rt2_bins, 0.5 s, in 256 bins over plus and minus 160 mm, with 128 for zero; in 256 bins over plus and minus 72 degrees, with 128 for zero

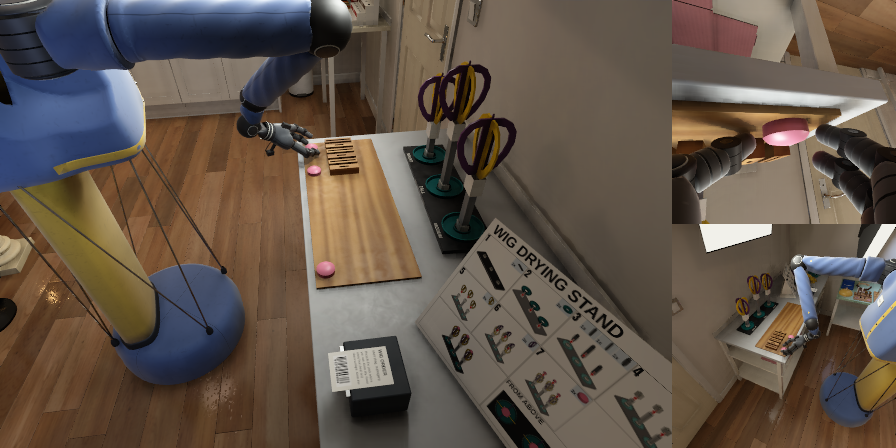R 678 4 833, 81 17 -56, -9 98 18, 59, tips 0 -40 176, 15 41 178, -15 41 178. Base. Camera 335 -1175 1556, 25 69 -68, 93 -37 -2

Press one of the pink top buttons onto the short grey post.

0 128 128 128 128 128 128 194 128 139 128 128 118 128 128 118 128 128 128 128
